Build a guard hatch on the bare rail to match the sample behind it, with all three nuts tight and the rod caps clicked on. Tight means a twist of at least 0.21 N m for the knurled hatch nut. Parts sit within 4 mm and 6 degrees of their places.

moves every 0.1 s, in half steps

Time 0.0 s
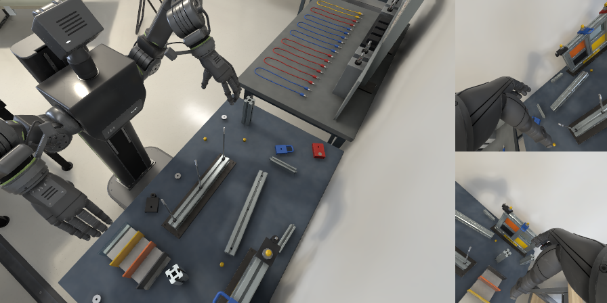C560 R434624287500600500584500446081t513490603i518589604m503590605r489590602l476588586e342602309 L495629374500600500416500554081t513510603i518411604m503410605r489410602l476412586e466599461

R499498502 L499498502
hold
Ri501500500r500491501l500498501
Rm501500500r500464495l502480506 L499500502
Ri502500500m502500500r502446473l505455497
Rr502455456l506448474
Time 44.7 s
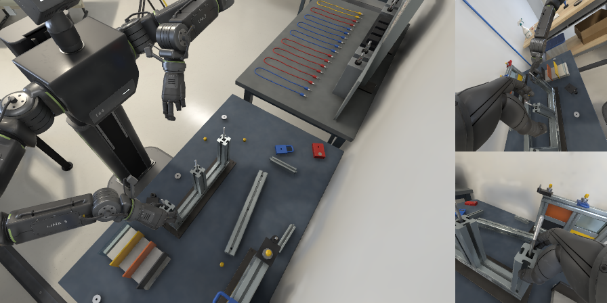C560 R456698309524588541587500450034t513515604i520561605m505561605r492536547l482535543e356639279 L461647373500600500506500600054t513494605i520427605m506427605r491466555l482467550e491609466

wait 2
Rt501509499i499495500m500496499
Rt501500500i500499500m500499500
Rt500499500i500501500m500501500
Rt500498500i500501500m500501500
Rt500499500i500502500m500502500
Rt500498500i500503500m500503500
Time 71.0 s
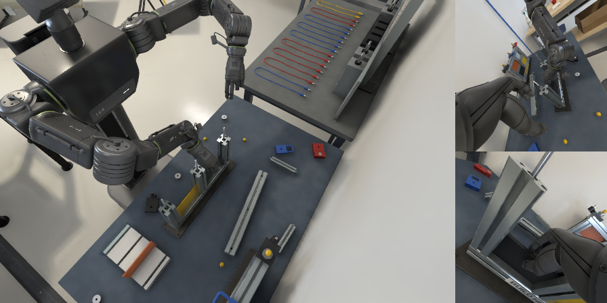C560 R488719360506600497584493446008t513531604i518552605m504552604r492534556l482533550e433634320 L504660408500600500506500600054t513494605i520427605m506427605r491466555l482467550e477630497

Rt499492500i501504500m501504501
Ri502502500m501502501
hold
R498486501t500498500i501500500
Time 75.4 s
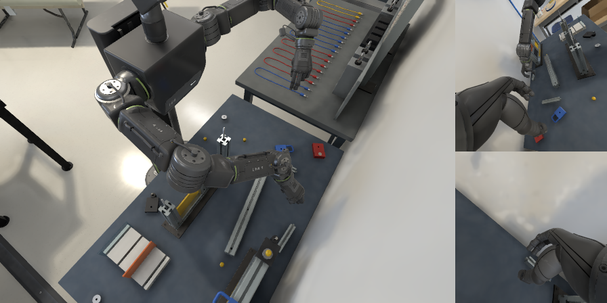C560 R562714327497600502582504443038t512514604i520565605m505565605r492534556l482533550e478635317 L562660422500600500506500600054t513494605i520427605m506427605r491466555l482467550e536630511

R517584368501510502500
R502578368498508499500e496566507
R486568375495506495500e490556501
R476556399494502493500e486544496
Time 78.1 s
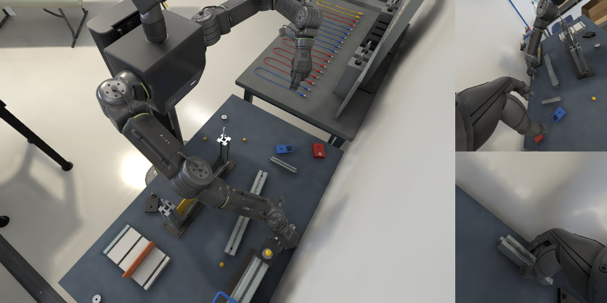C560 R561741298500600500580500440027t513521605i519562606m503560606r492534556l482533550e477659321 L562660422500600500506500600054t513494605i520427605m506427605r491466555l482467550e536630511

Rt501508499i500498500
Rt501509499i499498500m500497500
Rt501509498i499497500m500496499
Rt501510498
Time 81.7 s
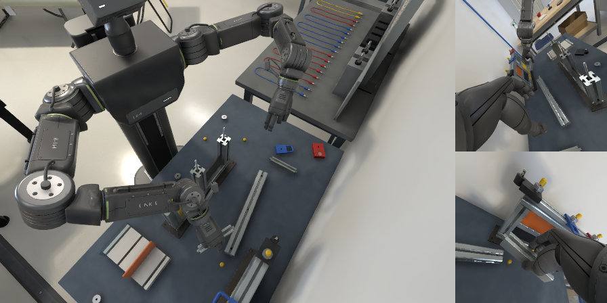C560 R491696287500600500558500419018t513530605i520561608m502560608r492534556l482533550e409622292 L536659372500600500536500593054t513494605i520427605m506427605r491466555l482467550e539630466

B495485469
B498494486
hold
hold
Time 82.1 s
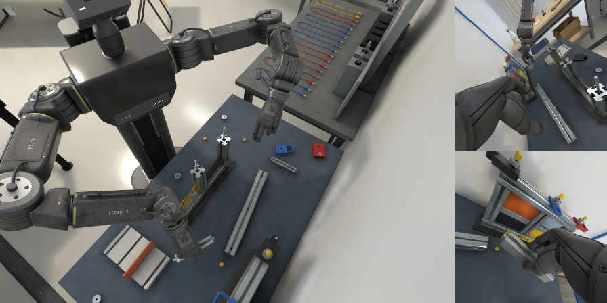C560 R480696282500600500553500415018t513530605i520561608m502560608r492534556l482533550e398622291 L530659364500600500541500591054t513494605i520427605m506427605r491466555l482467550e538630457

hold
hold
hold
hold
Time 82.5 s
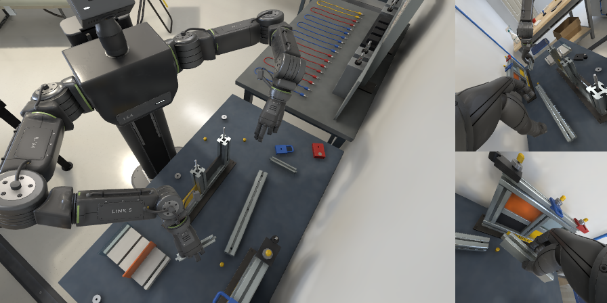C560 R480696282500600500554500416018t513530605i520561608m502560608r492534556l482533550e398622291 L531659364500600500541500591054t513494605i520427605m506427605r491466555l482467550e538630457

hold
hold
R500492521500496500500
R500484546500492500500
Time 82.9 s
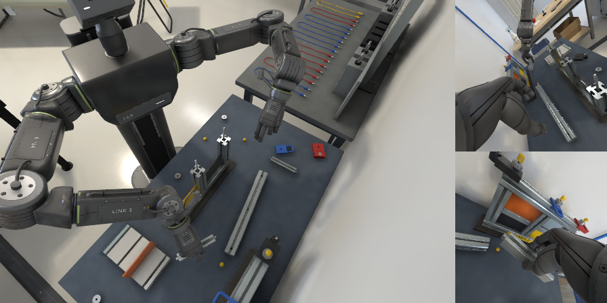C560 R481696283500600500554500416018t513531605i520561608m502561608r492534556l482533550e398622291 L531660364500600500541500591054t513494605i520427605m506427605r491466555l482467550e538630457

R504474580500484500500
R509466607500480500500
R517464626500474500500e535474515
R526466636500472500500e552474521
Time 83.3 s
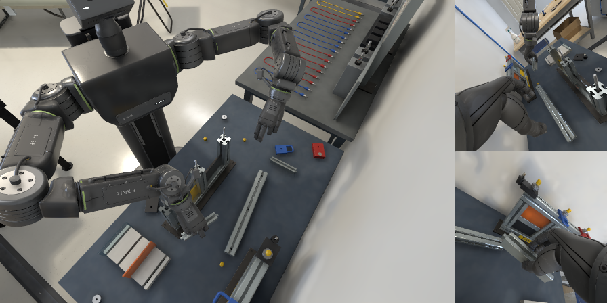C560 R482691297500600500562500421018t513531605i520561608m502561608r492534556l482533550e401618292 L531660364500600500541500591054t513494605i520427605m506427605r491466555l482467550e538630457

R535470638500470500500e564474528
R541474640502468499500e574480533
R543478639502468501500e580486540
R541482640502470501500e581490544
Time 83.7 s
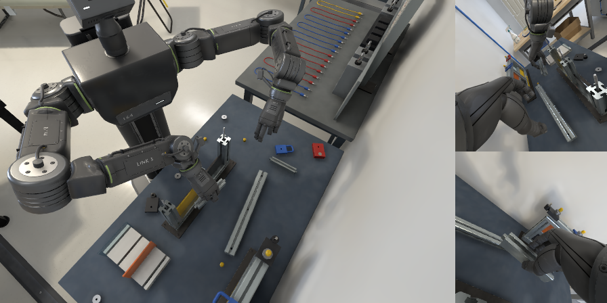C560 R490686325500600500577500436018t513530605i520561608m502561608r492534556l482533550e414614298 L531660364500600500541500591054t513494605i520427605m506427605r491466555l482467550e538630457

R533484638502474499500e581494550
R519486636502478499500e575494552
R493490624e563478555
R470496608500496500500e554468558
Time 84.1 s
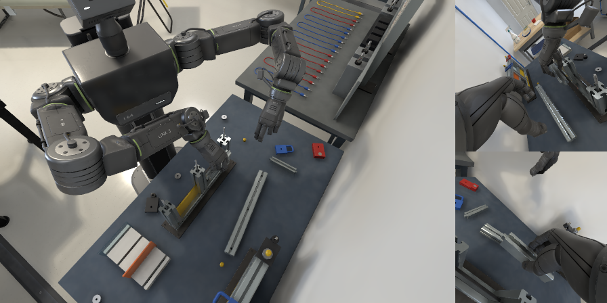C560 R495684349499600500585501447018t513531605i520561608m502561608r492534556l482533550e428612308 L531660364500600500541500591054t513494605i520427605m506427605r491466555l482467550e538630457

R457508576499502498500e537492537
R458516549500506500500e524522512
R471514523e512530497
Re505518496
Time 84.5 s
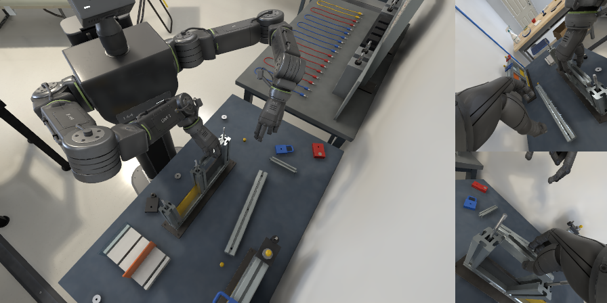C560 R488686360500600500584500445018t513530605i520561608m502560608r492534556l482533550e433613312 L531660364500600500541500591054t513494605i520427605m506427605r491466555l482467550e538630457

hold
hold
hold
hold
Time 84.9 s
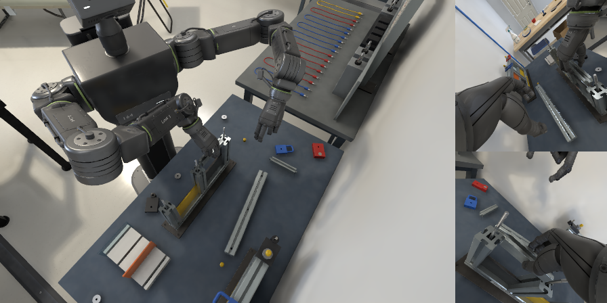C560 R488686360499600500584500445018t513530605i520561608m502560608r492534556l482533550e433613312 L531660364500600500541500591054t513494605i520427605m506427605r491466555l482467550e538630457

hold
R496500501505498488500e493494498
R493502504507496481500
R493502506507494481500
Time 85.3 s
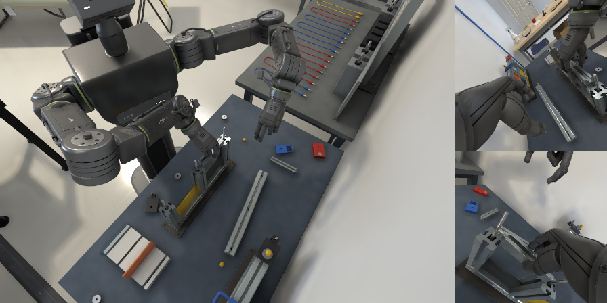C560 R488686361506600503584496446018t513530605i520561608m502560608r492534556l482533550e432613311 L531660364500600500541500591054t513494605i520427605m506427605r491466555l482467550e538630457

R493502504505496488500
R496510501
R496516501501500498500
R496514499
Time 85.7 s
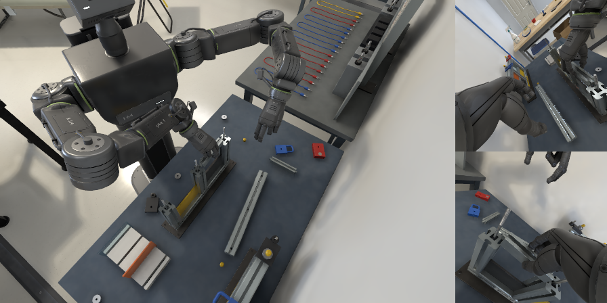C560 R487688361510599505585494448018t513530605i520561608m502560608r492534556l482533550e432615310 L531660364500600500541500591054t513494605i520427605m506427605r491466555l482467550e538630457

R495508497498500501500
R495506497495500504500
R496508501493500504500
R499512502493500504500
